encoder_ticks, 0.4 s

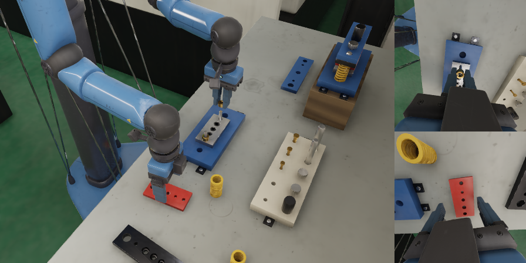R joints 14 -5 99 0 -94 -16, 397 -293 42, 0 1 -100, 5 -100 -1, 78. L joints -33 10 93 0 -103 118, 428 -11 102, 0 0 -100, 100 -10 0, 19. Torso joints 799. Base. Camera 672 -741 789, -28 63 -73, 91 41 0
2206,1993,3176,2051,975,1861,78,1670,2158,3106,2046,879,3387,19,799,0,0,2048

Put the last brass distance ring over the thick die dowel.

2221,1997,3165,2047,980,1882,78,1663,2170,3085,2047,890,3394,10,799,0,0,2048
